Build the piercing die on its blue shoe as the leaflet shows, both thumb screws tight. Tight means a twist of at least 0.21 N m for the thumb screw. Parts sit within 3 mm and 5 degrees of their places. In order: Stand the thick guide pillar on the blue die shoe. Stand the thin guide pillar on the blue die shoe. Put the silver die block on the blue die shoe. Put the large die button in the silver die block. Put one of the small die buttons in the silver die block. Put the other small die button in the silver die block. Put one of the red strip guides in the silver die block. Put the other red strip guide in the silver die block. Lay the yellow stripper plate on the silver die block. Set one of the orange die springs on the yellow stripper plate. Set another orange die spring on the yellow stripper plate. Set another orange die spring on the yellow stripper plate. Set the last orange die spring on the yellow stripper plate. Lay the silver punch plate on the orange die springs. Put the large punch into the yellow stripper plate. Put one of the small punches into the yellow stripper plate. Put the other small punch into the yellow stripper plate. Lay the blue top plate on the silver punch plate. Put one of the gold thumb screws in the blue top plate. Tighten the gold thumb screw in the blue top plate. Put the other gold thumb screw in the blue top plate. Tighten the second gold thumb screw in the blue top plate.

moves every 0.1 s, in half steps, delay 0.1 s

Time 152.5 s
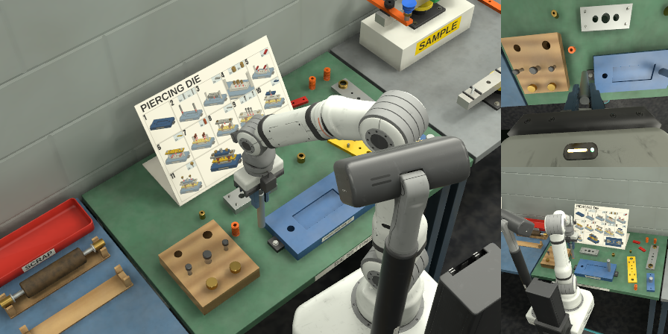C550 R486846517499600499578501563018e547733472

R562526518
R540520512
R521514508
R508508502
R502502501
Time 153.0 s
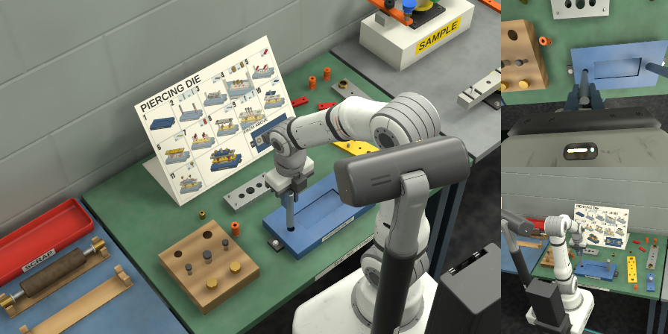C550 R501853521500600499578501563018e551733471

hold
hold
R502510501
R502520501
R502524501
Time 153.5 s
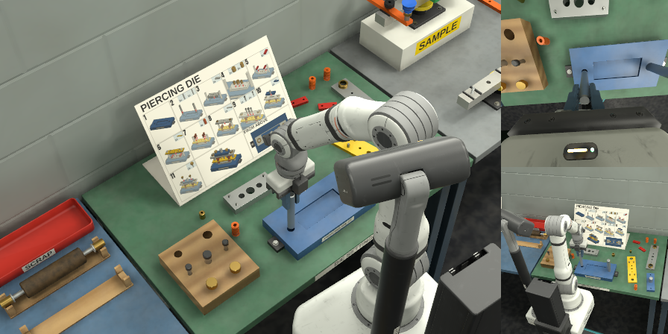C550 R502855521500600499578501563018e550733472

R502522501
R500526500
R502532499
R502524501
R502512501
